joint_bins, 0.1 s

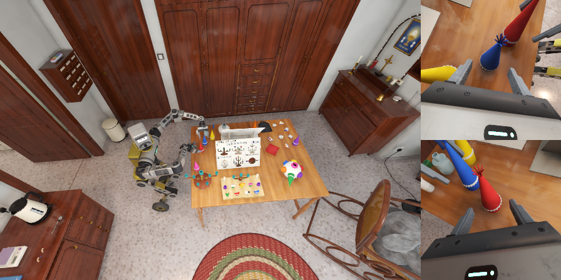R joints 101 0 -109 96 -129 50 78, 465 167 67, 55 46 -69, 65 -76 0, 78. L joints 104 60 -115 72 -41 70 -81, 517 319 72, 11 -60 -79, -98 -18 0, 78. Torso joints 301. Base. Camera 685 -929 1517, -5 64 -77, 100 3 -4

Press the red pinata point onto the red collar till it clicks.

128 128 128 128 128 128 128 181 128 128 128 128 128 128 128 181 128 128 128 128
